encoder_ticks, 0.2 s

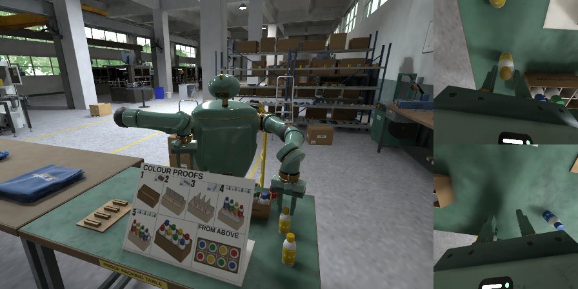R joints 134 60 -109 133 -104 106 -138, 369 -238 1020, 0 0 -100, -11 -99 0, 45. L joints 104 3 -97 35 131 -108 25, 662 108 949, 0 0 -100, -65 -76 -1, 34. Torso joints 266. Base. Camera 1319 -252 1432, -94 16 -31, 17 99 -1
3569,2730,813,3557,860,3249,481,45,3231,2087,950,2445,3543,818,2333,34,266,0,0,2048

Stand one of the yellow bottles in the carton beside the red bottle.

3569,2730,813,3557,860,3249,481,45,3231,2085,950,2441,3544,816,2332,32,266,0,0,2048
